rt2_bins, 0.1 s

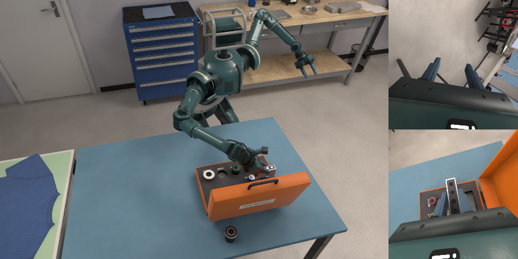R 589 -367 944, 39 59 -70, 83 -55 0, 25. L 357 523 918, 70 0 -71, 71 -1 70, 60. Base. Camera 882 -1074 1857, -52 50 -69, 71 70 -3

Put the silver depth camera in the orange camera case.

0 134 121 127 128 128 128 214 128 128 128 128 128 128 117 128 128 128
